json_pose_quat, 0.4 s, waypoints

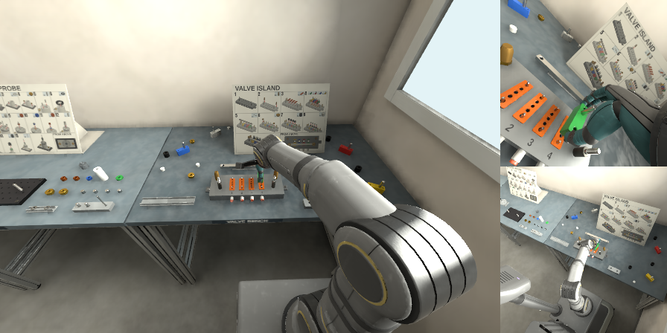R 479 105 79, 0 0 -100, 100 -6 0, 51, tips 13 7 105, 17 71 106, 4 71 105. Base. Camera 21 156 551, 72 -2 -69, -3 -100 0
{"arm": {"position": [0.479, 0.105, 0.079], "rotation": [0.002, 0.728, 0.685, 0.001], "gripper": 0.051, "thumb": [0.013, 0.007, 0.105], "index": [0.017, 0.071, 0.106], "middle": [0.004, 0.071, 0.105]}, "base": [0.000, 0.000, 0.000]}

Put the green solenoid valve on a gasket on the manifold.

{"arm": {"position": [0.469, 0.103, 0.076], "rotation": [0.001, 0.700, 0.714, 0.000], "gripper": 0.037, "thumb": [0.013, 0.021, 0.104], "index": [0.018, 0.062, 0.105], "middle": [0.003, 0.065, 0.104]}}
